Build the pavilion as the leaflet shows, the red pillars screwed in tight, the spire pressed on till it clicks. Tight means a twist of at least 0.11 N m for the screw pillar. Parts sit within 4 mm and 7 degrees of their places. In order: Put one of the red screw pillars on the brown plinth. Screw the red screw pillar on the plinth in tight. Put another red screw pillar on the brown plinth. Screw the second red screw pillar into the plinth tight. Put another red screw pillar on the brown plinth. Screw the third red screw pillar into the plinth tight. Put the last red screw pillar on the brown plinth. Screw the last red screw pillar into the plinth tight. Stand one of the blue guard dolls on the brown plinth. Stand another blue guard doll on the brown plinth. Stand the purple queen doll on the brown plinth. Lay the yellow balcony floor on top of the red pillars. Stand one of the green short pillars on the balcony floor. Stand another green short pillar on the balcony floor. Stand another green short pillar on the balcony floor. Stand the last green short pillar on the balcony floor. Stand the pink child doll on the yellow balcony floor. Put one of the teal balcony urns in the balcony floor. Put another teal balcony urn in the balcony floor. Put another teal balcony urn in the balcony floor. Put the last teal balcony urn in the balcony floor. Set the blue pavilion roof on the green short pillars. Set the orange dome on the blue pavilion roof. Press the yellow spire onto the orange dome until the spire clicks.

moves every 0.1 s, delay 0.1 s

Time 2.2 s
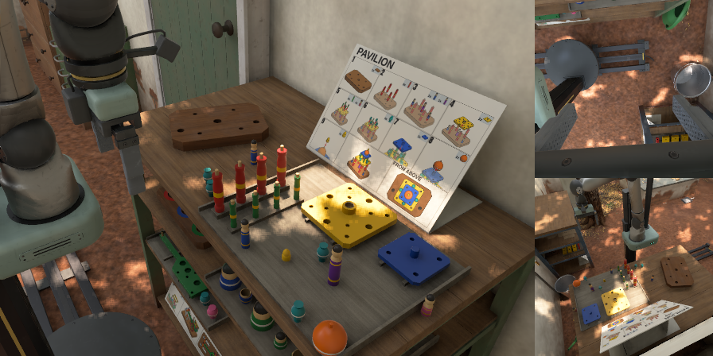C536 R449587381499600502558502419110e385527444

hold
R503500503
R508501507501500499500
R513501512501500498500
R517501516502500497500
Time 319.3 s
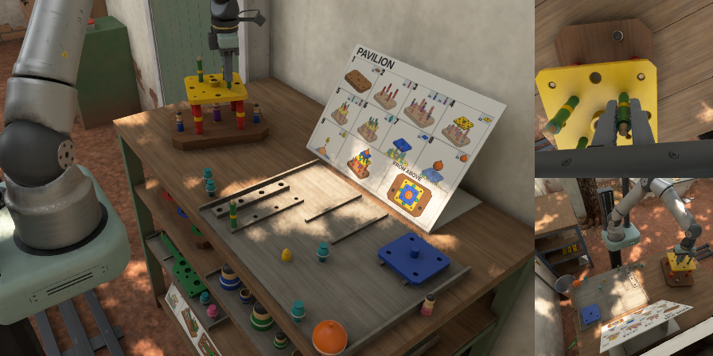C536 R471623538500600502524502403013e417529474

R499503500
R500503501
R500503500
R500503500
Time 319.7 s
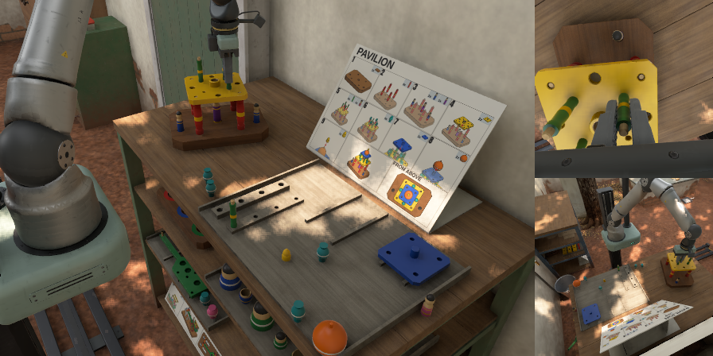C536 R471624538500600502524502403013e417529475

hold
R500502500
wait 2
R499502500500500500517
hold
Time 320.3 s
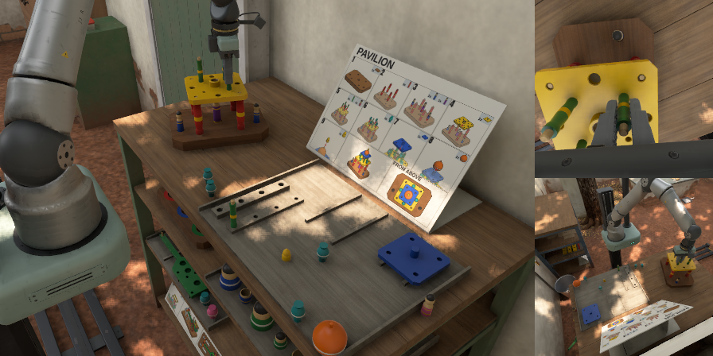C536 R471624538500600502525502403013e418529475

hold
hold
hold
hold
R501493499
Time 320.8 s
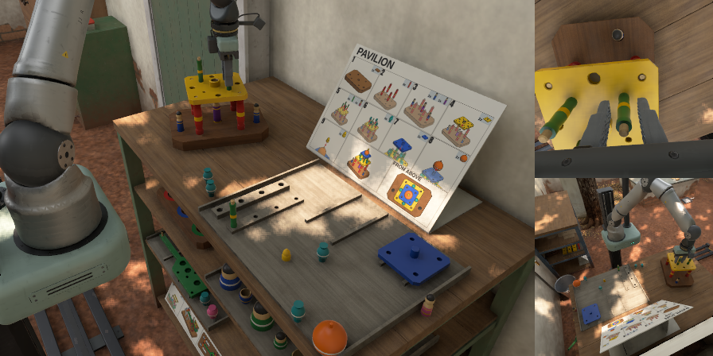C536 R471625538500600502525502403030e417529475

R500486499
R500479499
R499473499
R499467494
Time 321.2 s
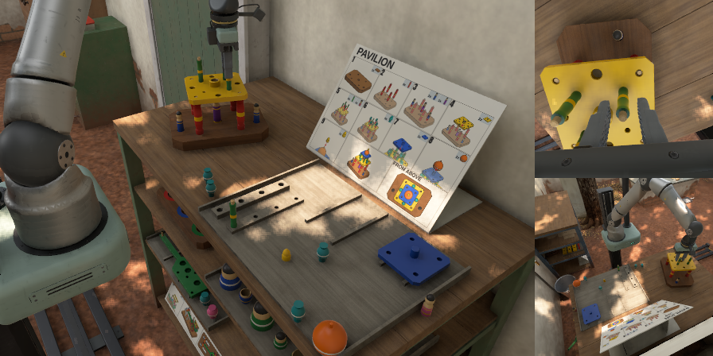C536 R471618538500600502524502403030e417528473

R499466488500499500500
R501479476500498500500
R504494465499498500500
R505502459499498501500
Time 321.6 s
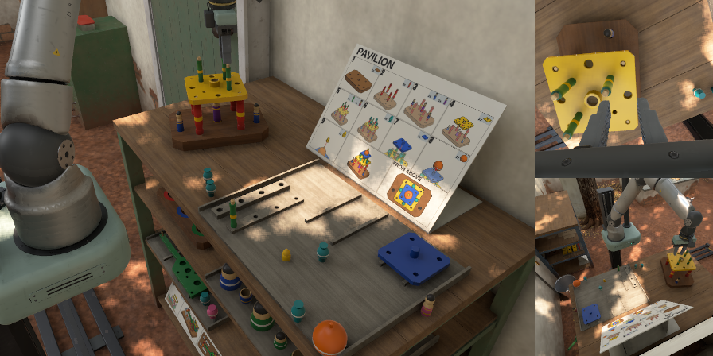C536 R471607530500600502526502404030e416522465

R505505457500497500504
R504505456500497500500
R503504456
R504507457500498500497
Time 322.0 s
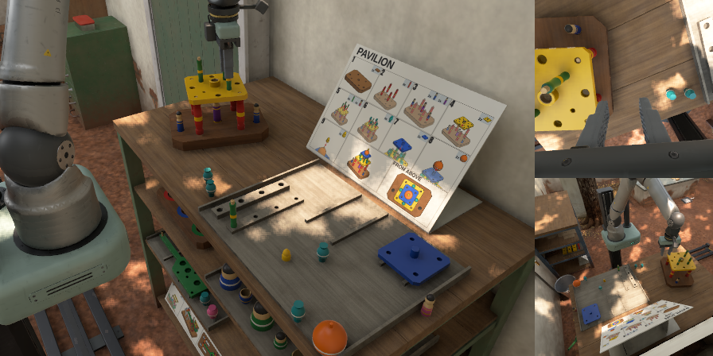C536 R473609511500600502530502405034e415515453

R504511458500498500500
R505513459499498500500
R505515460
R503515460500499500500
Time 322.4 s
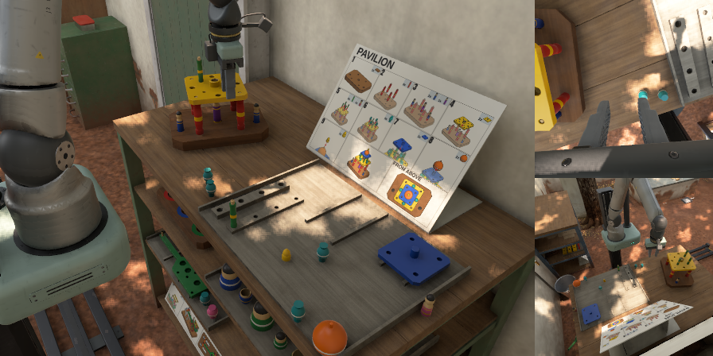C536 R476614493500600502533502406031e416511443

R502514461500498500500
R501514460
R501515458499499500500
R502515457500499500500
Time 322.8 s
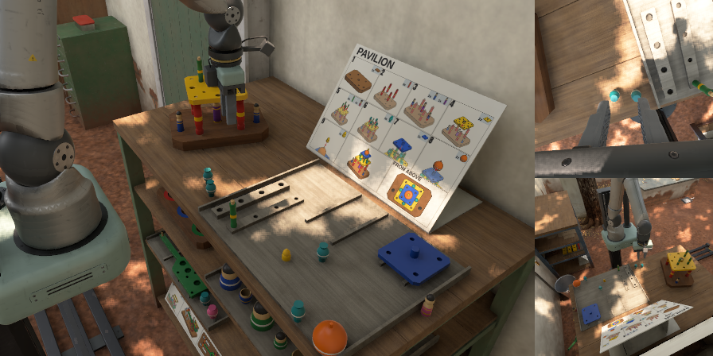C536 R477620475500600502535502406031e416508435

R503515459500498500500
R503514460
R504514460499499500500
R503514461500498500500e504500498
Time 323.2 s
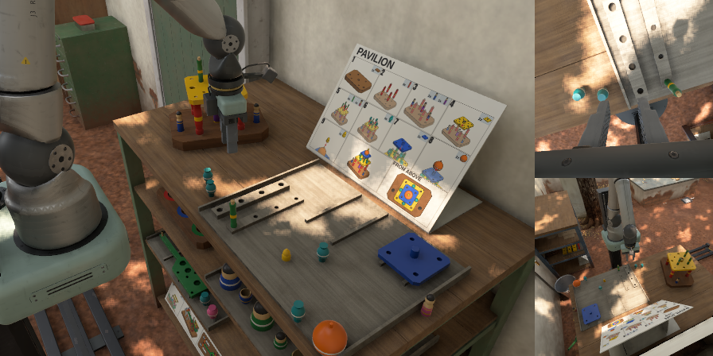C536 R479627457499600502537502407031e417507430

R502516462
R501519464499499500500
R501524466499499500500
R501531478
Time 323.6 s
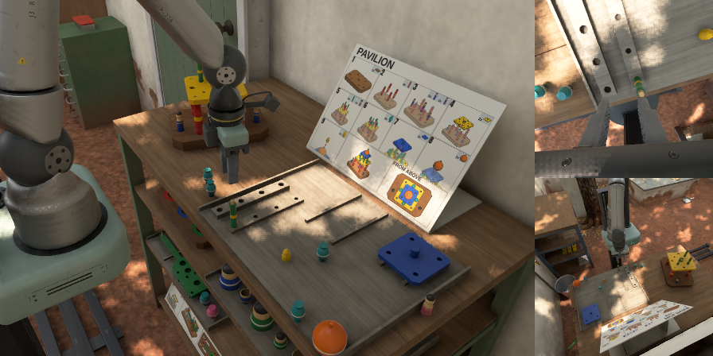C536 R480635440499600502539502408031e421508430

R501536490
R501535497
R500529499
R500522500
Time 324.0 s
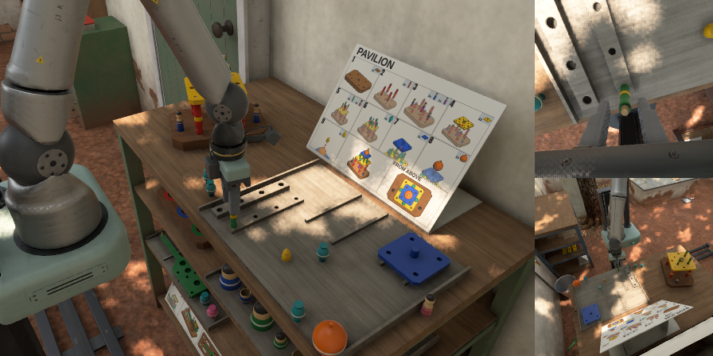C536 R480650436499600501539502408031e432513438

R500516501
R500508501
R500502500
hold
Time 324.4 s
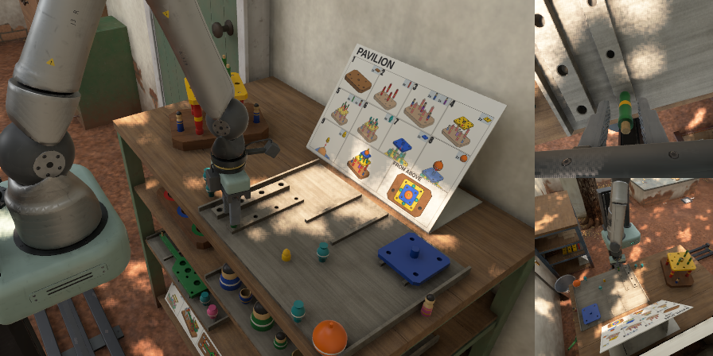C536 R480655436499600501539502408031e439516441

hold
R500500500500500500495
hold
R500500500500500500495
hold
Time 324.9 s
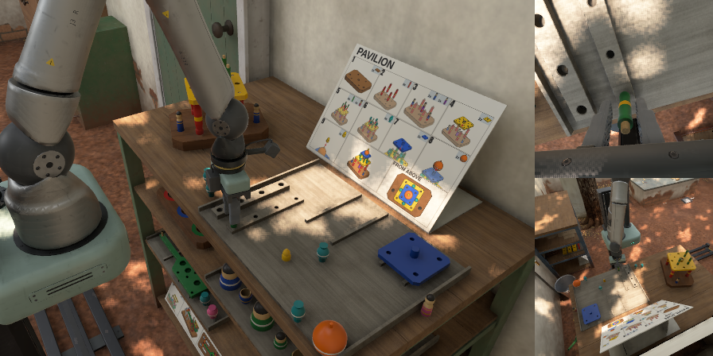C536 R480655436499600501539502408026e439516440

R500500500500500500495
hold
R500500500500500500495
hold
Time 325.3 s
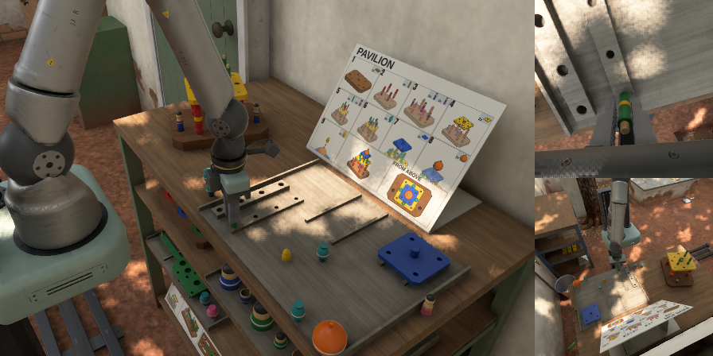C536 R480655436499600501539502408016e439516440

R500500500500500500496
hold
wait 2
R500494501
R500488501
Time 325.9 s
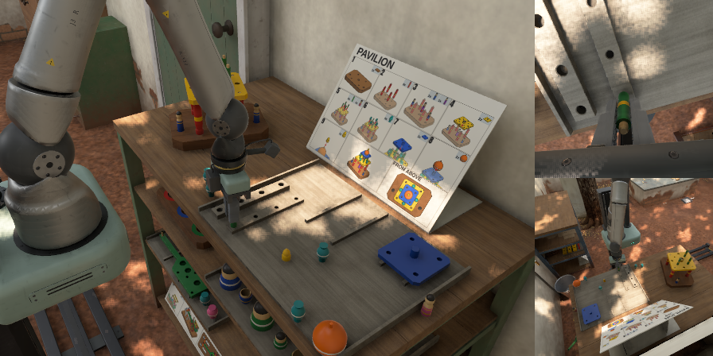C536 R480655436499600501539501408013e439516440

R500480501
R501473500
R501465499
R500460500
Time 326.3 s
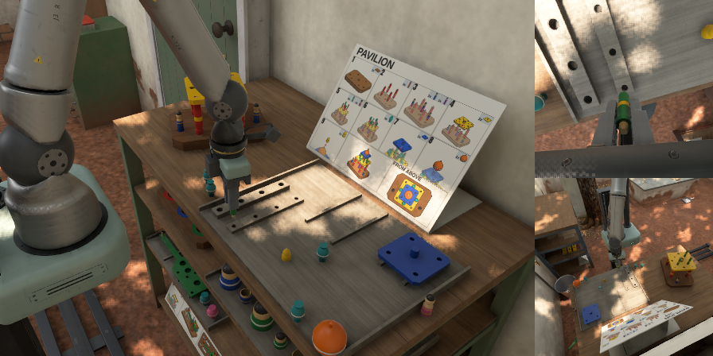C536 R481645436499600502539502408013e431512437

R497460509500501500500
R495465520500502500500
R494474532500502500500
R494482539500503501500
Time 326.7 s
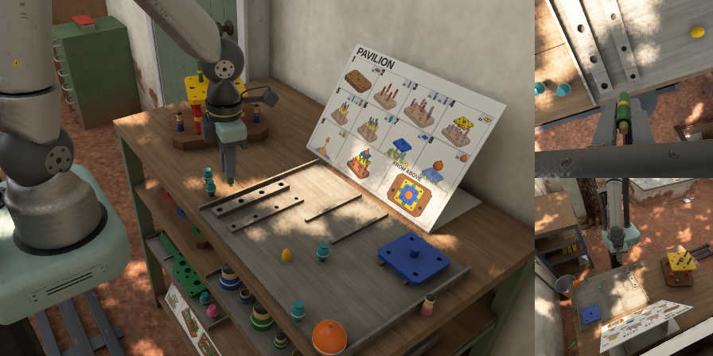C536 R479629442500600502538502407013e418507425

R493484542500504501500
R492483541500504500500
R490482540500503500500
R490483540501503500500
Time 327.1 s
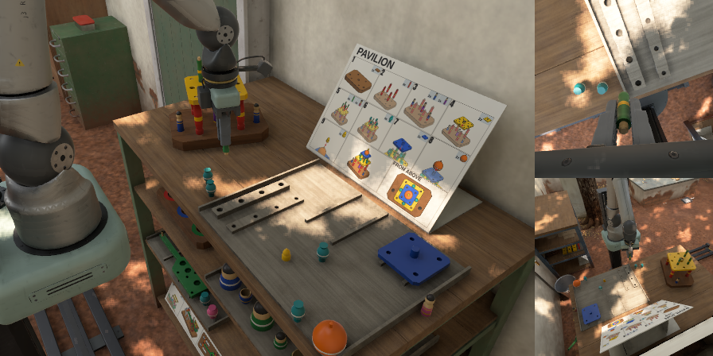C536 R475621459500600501532501405013e414506425

R490484540501504500500
R489485540500504500500
R489485541500503500500
R490486541500503501500
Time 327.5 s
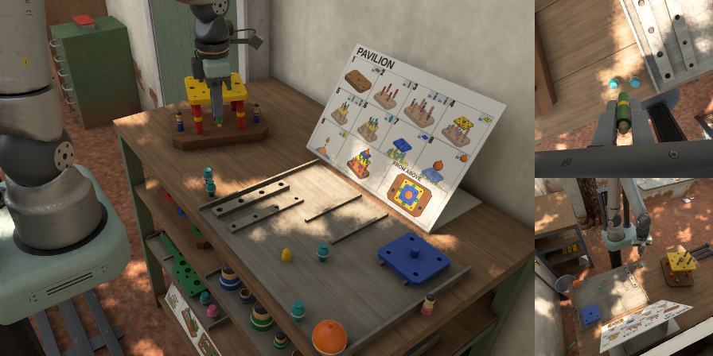C536 R470614477500600501527501404013e413506427

R489491541
R489496542501501500500e497505524
R488500543
R488502543
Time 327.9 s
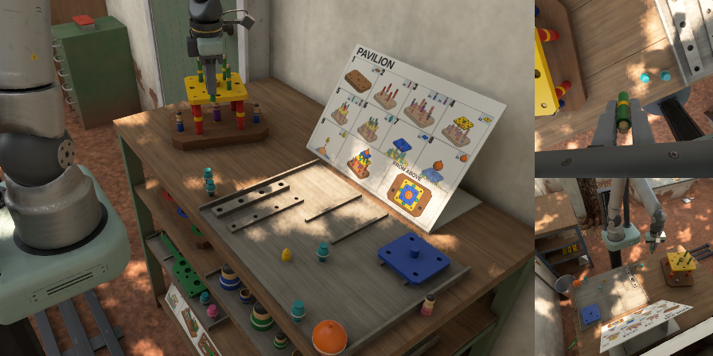C536 R465610495500600502525502403013e412508436

R489502543
R490501543
R491500542
R493500542
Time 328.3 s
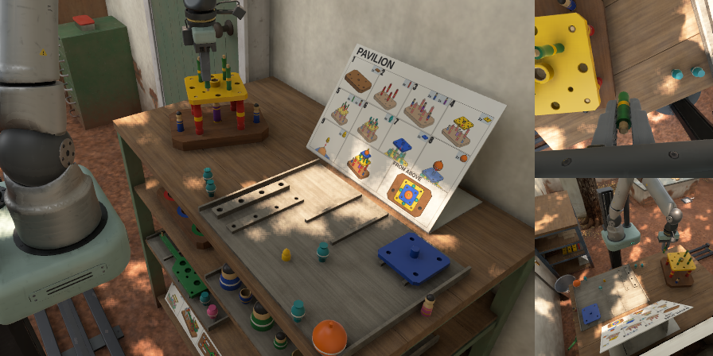C536 R460611514500600501525502403013e411512448

R493501542
R492505539
R494515527
R498523513
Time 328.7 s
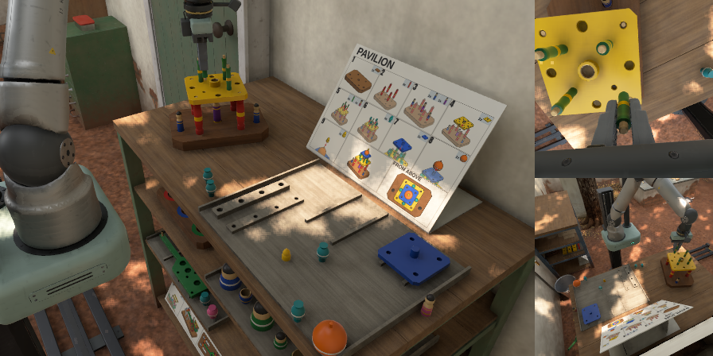C536 R456613532500600502525502403013e411518461

R501522504
R500517501
R500509499
hold
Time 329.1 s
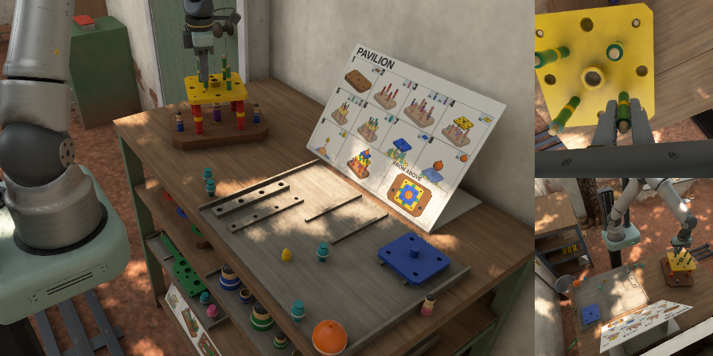C536 R456621534500600502525502403013e412522466

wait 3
R499500500
R499501501
hold
hold
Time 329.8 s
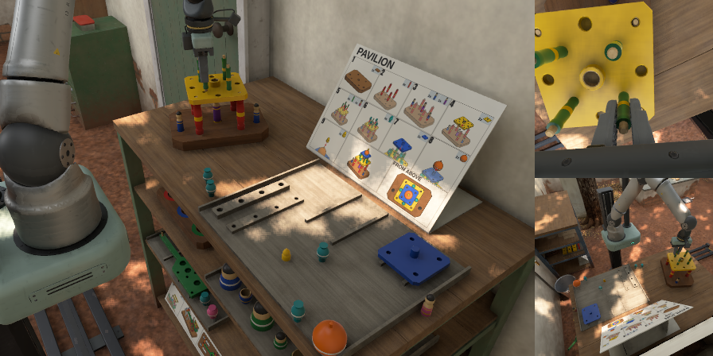C536 R456621534500600502525502403013e412522466

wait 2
R499501501
R499502501
R500503501
R500503500
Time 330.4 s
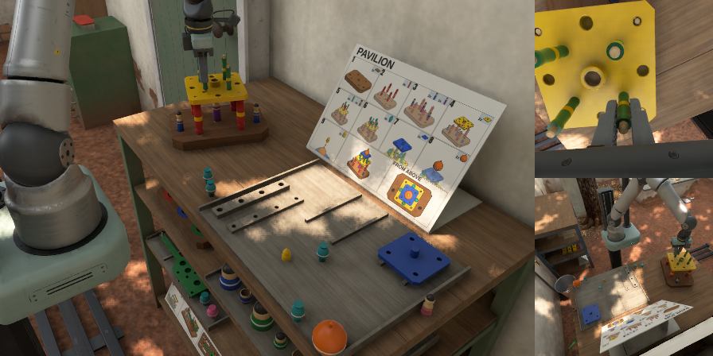C536 R455622534500600502525502403013e412522467

R500504500
R500505500
hold
R500505500
R500505500
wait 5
R501504500
hold
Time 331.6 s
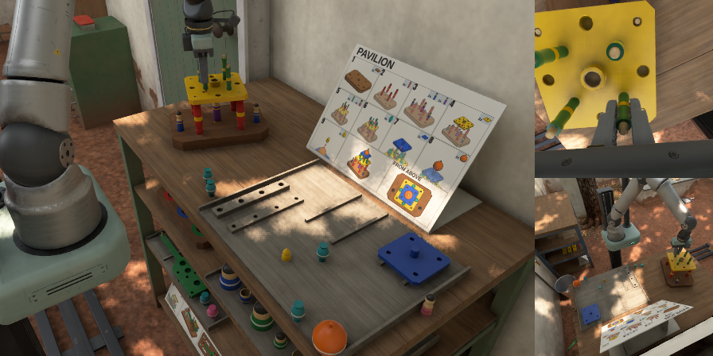C536 R456622534500600502525502403013e412522467

R501504499
hold
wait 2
R501504499
Re497503504
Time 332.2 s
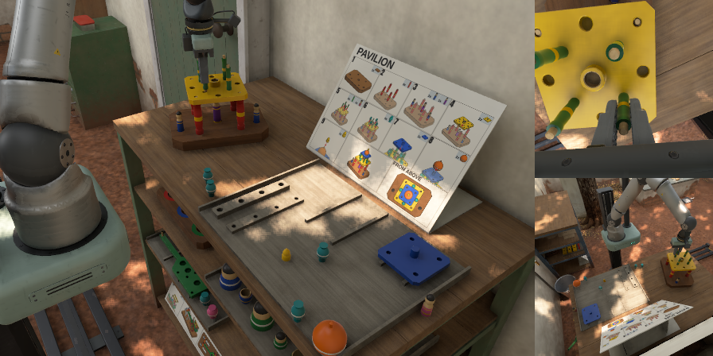C536 R456622534500600502525502403013e412522467

hold
hold
hold
hold
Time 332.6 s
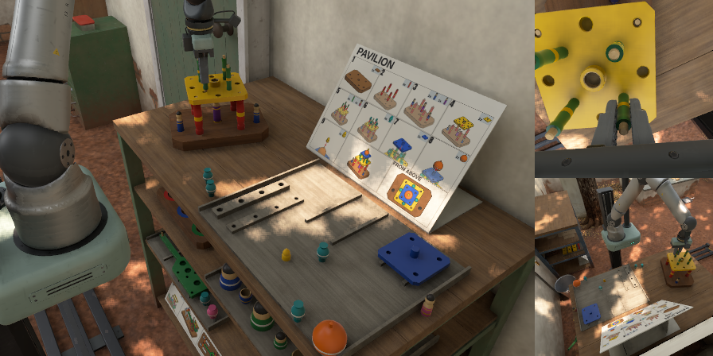C536 R456622534500600502525502403013e411522467

hold
hold
R501504498
hold
R500504498499500500500
hold
hold
R500503498
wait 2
R499503498
hold
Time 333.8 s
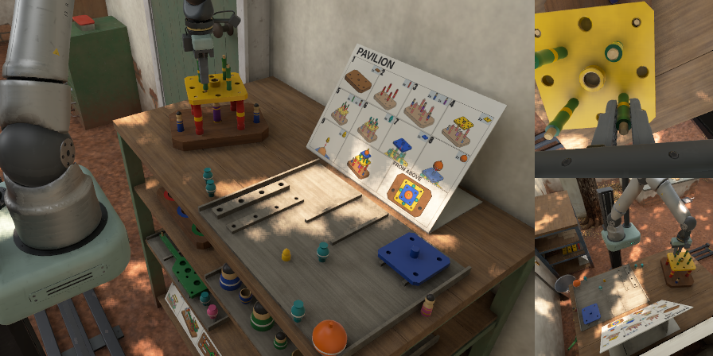C536 R456622534500600502525502403013e411522467

R499504498
hold
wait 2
R500502499
hold
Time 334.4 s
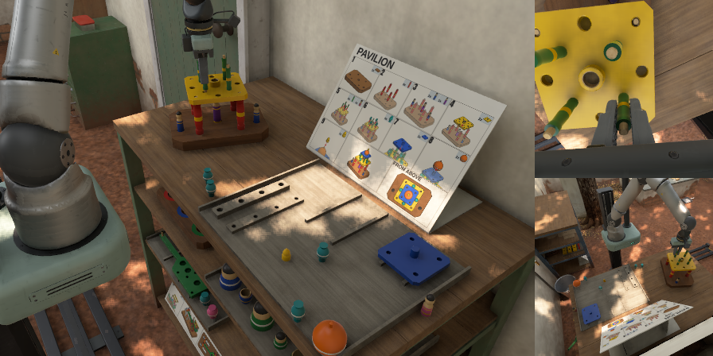C536 R456622533500600502525502403013e411522467

R499501499
R499500500
R498499501
R498498501
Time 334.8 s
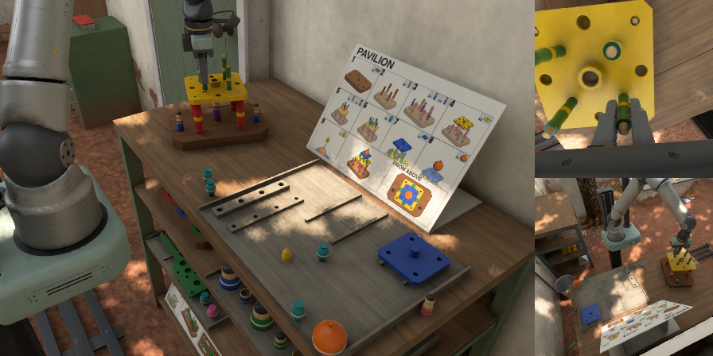C536 R455622533500600502525502403013e411522467

R498498500
R498499500
hold
hold
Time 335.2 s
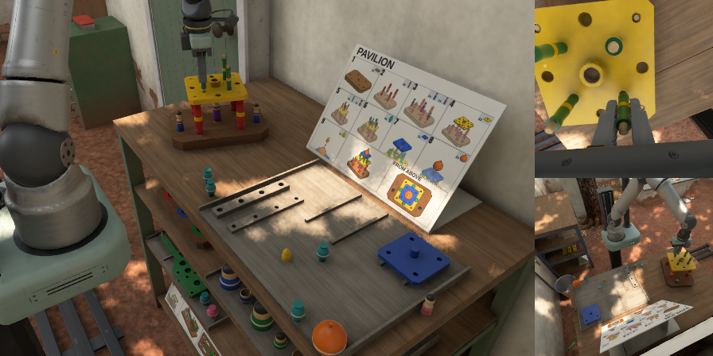C536 R454622534500600502525502403013e410522466

hold
R500501500
R500502500
R500502500
R500502500
R500503500
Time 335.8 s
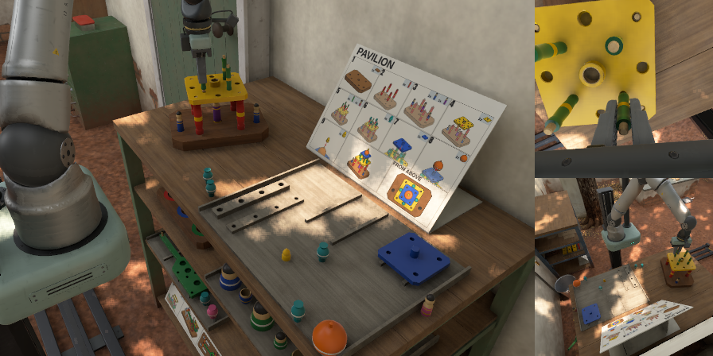C536 R454622534500600502525502403013e410522467

R500503500
R499503500
R499503500
hold
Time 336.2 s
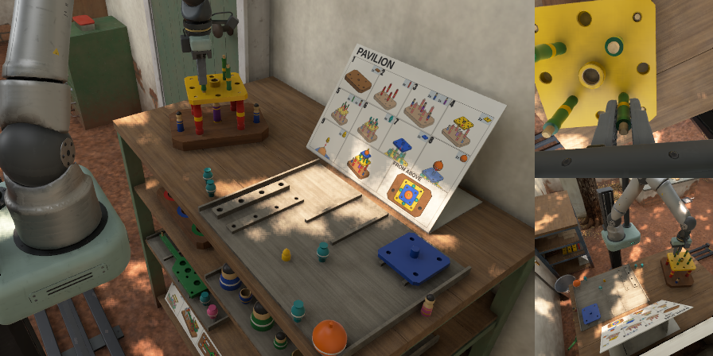C536 R454623534500600502525502403013e410522467

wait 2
R500501500
hold
R500501500
R500501500
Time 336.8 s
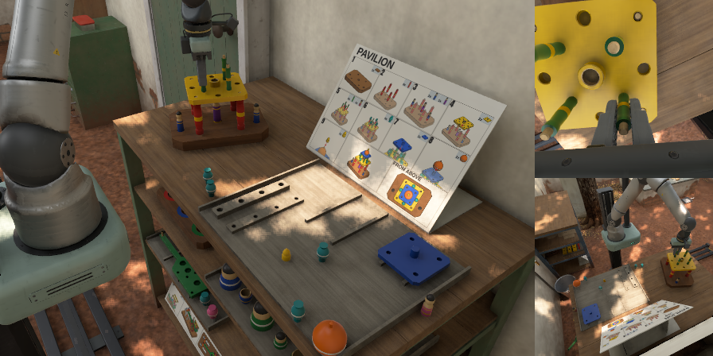C536 R454624534500600502525502403013e410522467

R500502500
R500502500
R500502500
hold
hold
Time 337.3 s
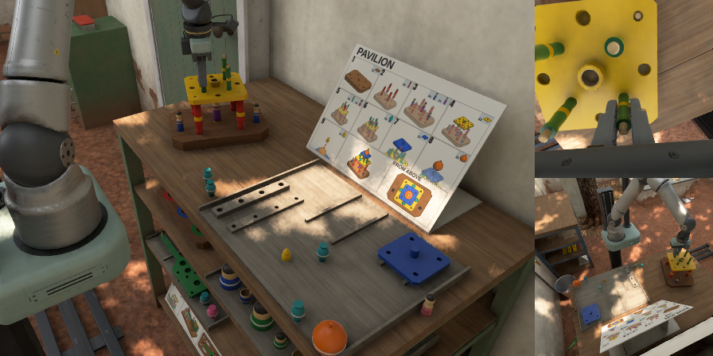C536 R454625534500600502525502403013e411523468

R500501500500500500517
hold
hold
hold
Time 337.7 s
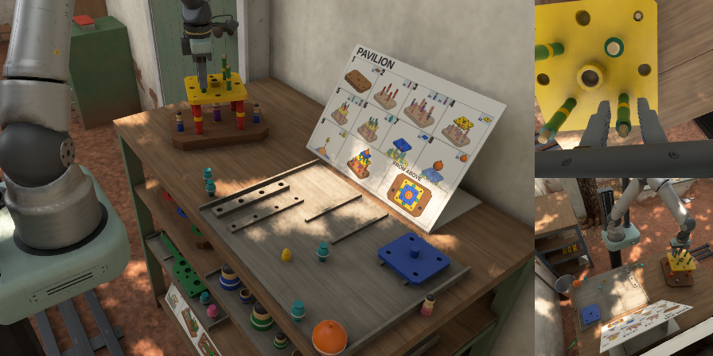C536 R454625534500600502525502403030e411523468

hold
hold
R500493500
R501486500
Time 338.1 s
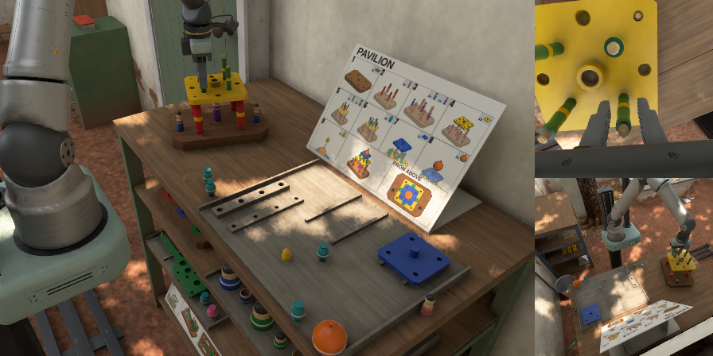C536 R454625534500600502525502403030e411523468

R501478499
R502472498
R506467493500501500500
R511468486500503500504
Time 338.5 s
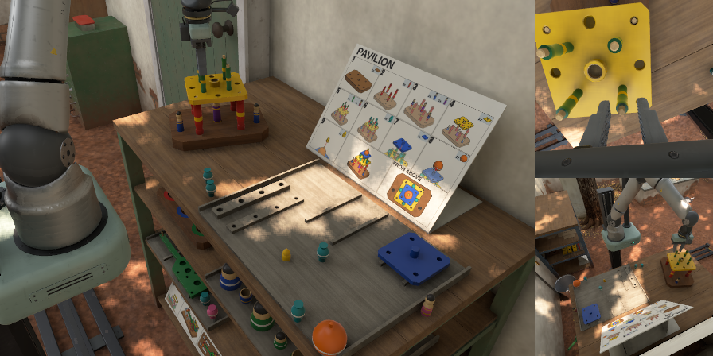C536 R455614533500600502525502403030e410520464

R517480477500505500500
R522494468499506500500
R525502464499507500500
R526502463500508500500
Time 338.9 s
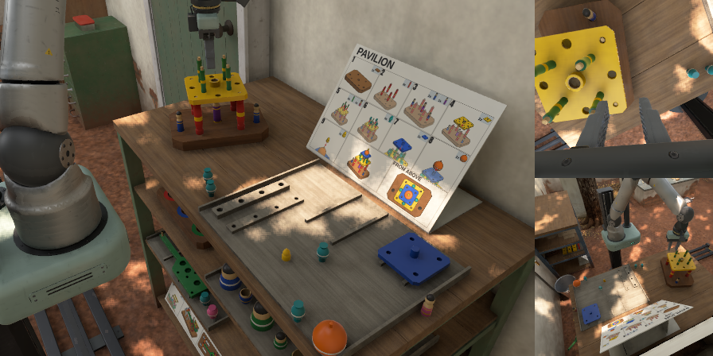C536 R464607522500600502517502401034e412516456

R526501462500508500500
R526500462500508500500
R525501464500507500500
R525503465500507500505
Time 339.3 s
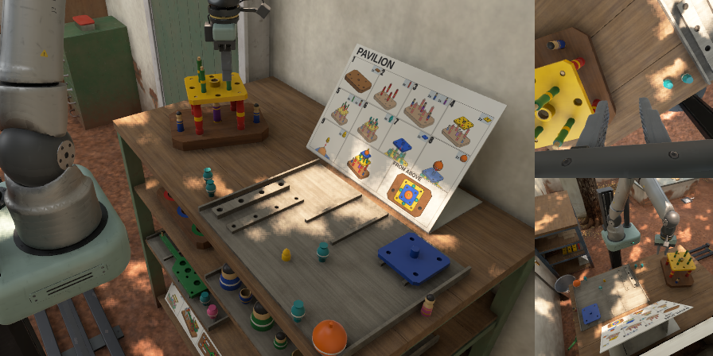C536 R475607505500600502505502400034e415513449

R526505464500508500500
R527506463500508500500e507500497
R528508463499508500500
R528509464499508500500
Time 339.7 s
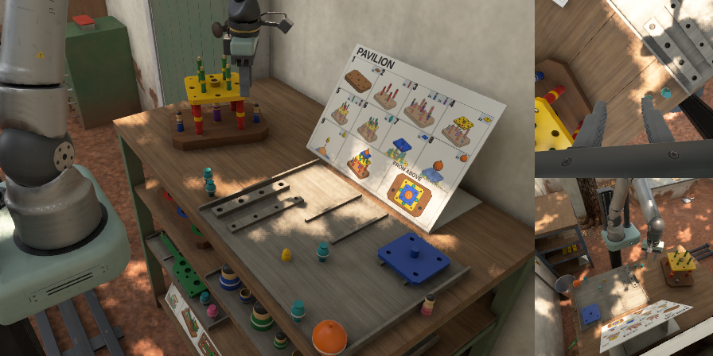C536 R487610490500600502493502400039e418512446

R529509464500508500500
R528508465500508500500
R527509467500508499500
R527509468500508499500
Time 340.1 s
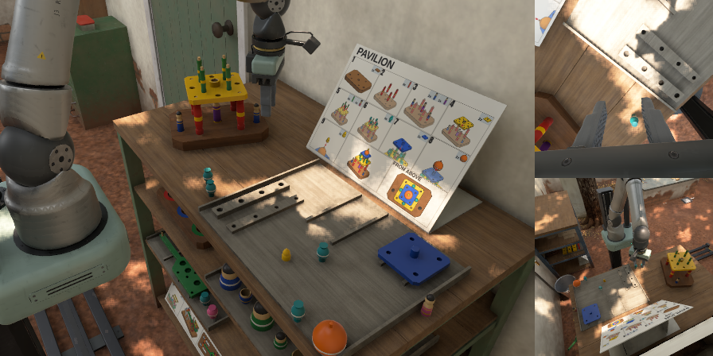C536 R500614474500600502481502402039e424513446

R526508466500508500500
R527507465500508500505
R526507464500508500500
R525507464499508500500
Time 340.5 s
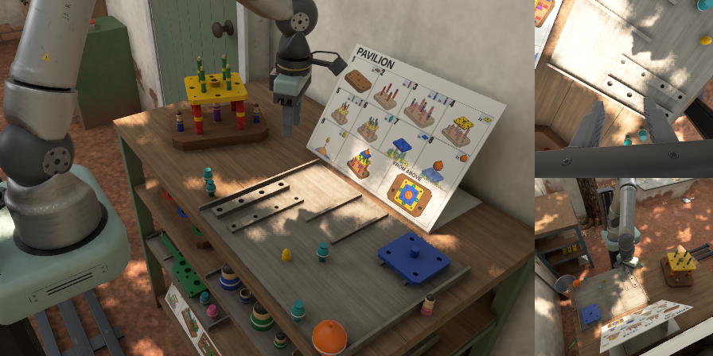C536 R512617460500600502469502405044e432516447

R525507465499508500500
R526507465500508499500
R527508464500508499500e525512500
R527509463500508500500
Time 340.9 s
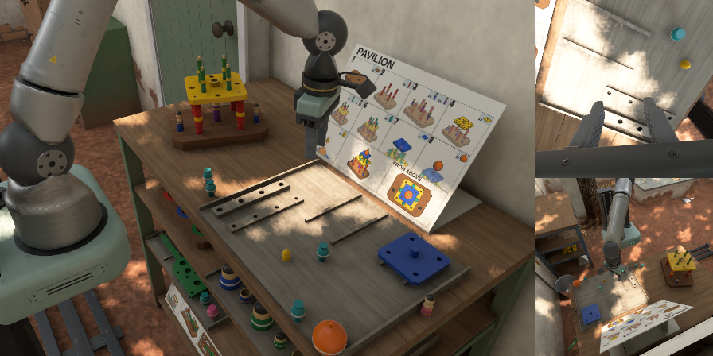C536 R524620444501600502457502410044e442520446

R527508465500508500500
R527506465500508500500
R526507464500508500500
R525508463500508499505
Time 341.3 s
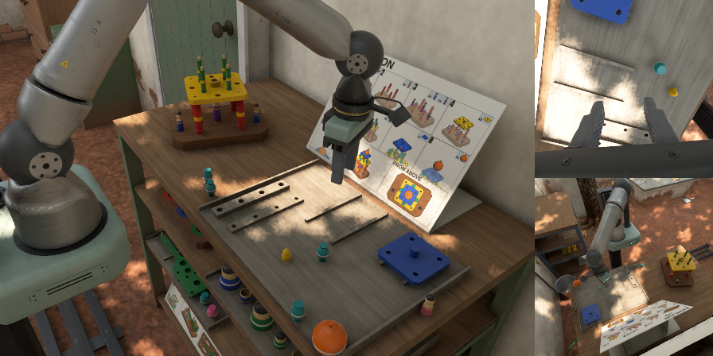C536 R536624429500600502446501416044e455526445

R525507463500508499500
R525505464500508499500
R527506464500508500500
R527507464500508500500
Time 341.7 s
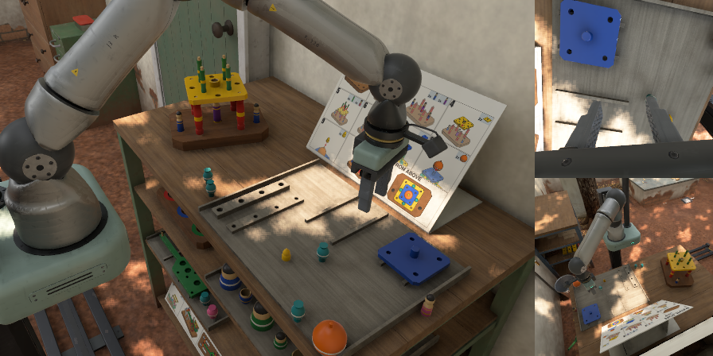C536 R548627413501600502436502423049e466533439

R527508465500508500500e527525484
R527508466499508499500
R527509466499508499500
R526511465500508500500
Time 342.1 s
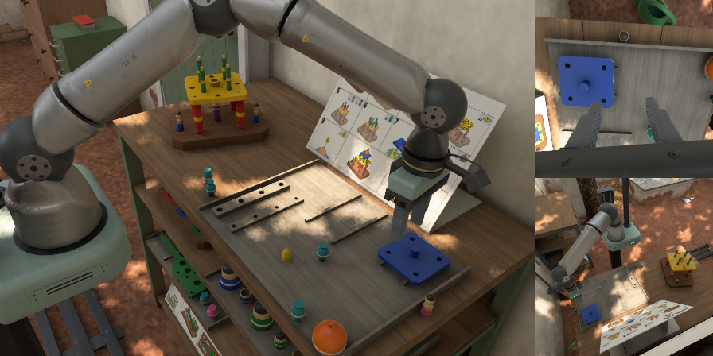C536 R560630398501600501427501431049e479544432

R525515466500508500500
R522520471500507499500
R513525483500505499500
R504528494500503499500
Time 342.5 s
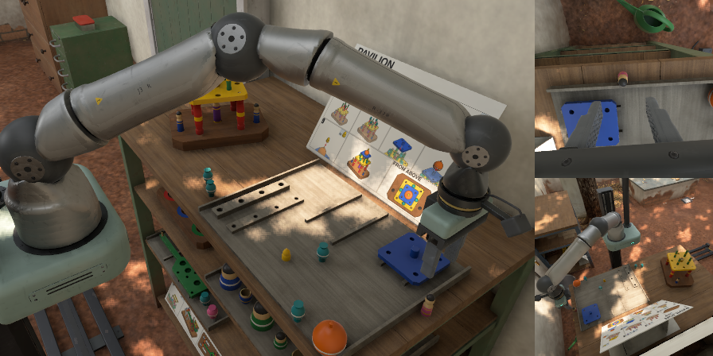C536 R570638384501600501420501440049e489558420

R500523500500502499500
R499516501
R500508501500501500500
hold
